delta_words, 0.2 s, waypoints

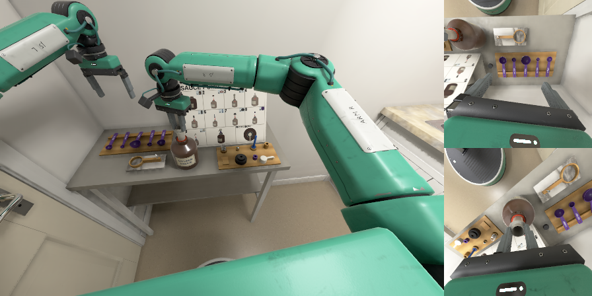R -161 345 443, 0 100 0, -94 0 34, 27. L -390 255 522, 0 100 0, -100 0 8, 110. Camera 548, 0 72 69, 100 0 0

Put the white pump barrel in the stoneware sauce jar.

R down 6 close 8 L right 0
